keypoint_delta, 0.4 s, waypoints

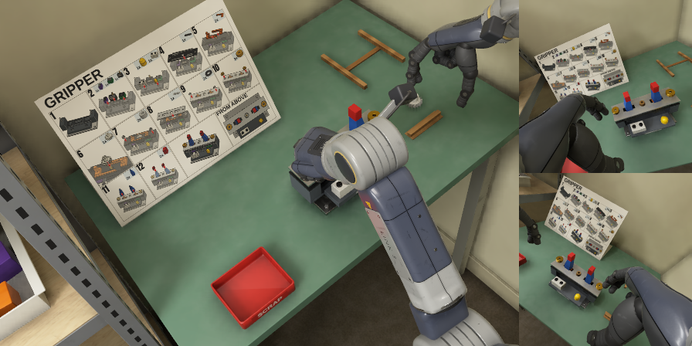R 186 697 666, -18 96 -20, -73 0 69, 72, tips 15 3 124, 24 91 125, 6 89 125, -10 40 66, -21 39 59. L 10 717 536, 18 96 19, 73 0 -69, 73, tips 15 -2 124, 24 -91 125, 6 -90 125, -10 -40 66, -21 -39 60. Base. Camera 940, -13 79 60, 99 16 0

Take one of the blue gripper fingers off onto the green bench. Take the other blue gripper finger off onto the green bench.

R472537483454487491494487455t500523499i499486500m500486499r500500498l500500500 L538516499505487544545487507t500477499i499514500m500514499r500500498l500500500
